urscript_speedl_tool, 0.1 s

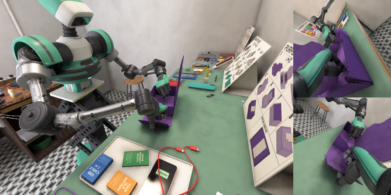R 7 384 450, 6 99 8, 31 -10 94, 31, tips 16 15 108, 16 78 107, 7 44 74, -10 40 66, -21 39 60. L 76 380 647, 30 91 -28, 27 20 94, 0, tips 7 -46 122, 19 -40 122, 6 -44 74, -10 -41 66, -22 -39 59. Base. Camera 395, -4 49 87, 100 8 0

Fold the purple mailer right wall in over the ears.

speedl(in_tool([0.000, 0.095, -0.046, 0.05, -0.02, 0.01]), a=5) # right
rq_move(176) # right
set_thumb([0.000, 0.000, 0.000]) # right
set_index([0.000, 0.000, 0.000]) # right
set_middle([0.000, 0.000, 0.000]) # right
set_ring([0.000, 0.000, 0.000]) # right
set_little([0.000, 0.000, 0.000]) # right
speedl(in_tool([0.000, 0.000, 0.000, 0.00, 0.00, 0.00]), a=5) # left
rq_move(255) # left
set_thumb([0.000, 0.000, 0.000]) # left
set_index([0.000, 0.000, 0.000]) # left
set_middle([0.000, 0.000, 0.000]) # left
set_ring([0.000, 0.000, 0.000]) # left
set_little([0.000, 0.000, 0.000]) # left
set_base([0.000, 0.000, 0.00])
